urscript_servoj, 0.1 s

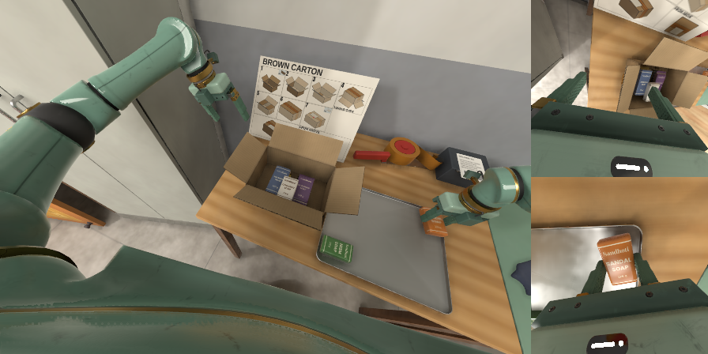R joints 71 65 -90 85 -122 78 -2, 461 -439 40, 0 0 -100, 4 -100 0, 49. L joints 73 44 -57 83 119 -106 -122, 563 239 215, 9 -36 -93, -18 -92 34, 110. Torso joints 338. Base. Camera 135 17 582, 54 14 -83, 25 -97 0
servoj([1.2399, 1.1316, -1.5630, 1.4858, -2.1241, 1.3656, -0.0407]) # right
rq_move(141) # right
servoj([1.2670, 0.7658, -0.9873, 1.4557, 2.0772, -1.8496, -2.1320]) # left
rq_move(0) # left
set_torso([0.338])
set_base([0.000, 0.000, 0.0000])

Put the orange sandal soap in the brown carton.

servoj([1.3275, 1.1812, -1.5531, 1.5935, -2.1530, 1.4917, -0.0413]) # right
rq_move(171) # right
servoj([1.2665, 0.7654, -0.9870, 1.4539, 2.0771, -1.8493, -2.1338]) # left
set_base([0.000, 0.000, 0.0001])
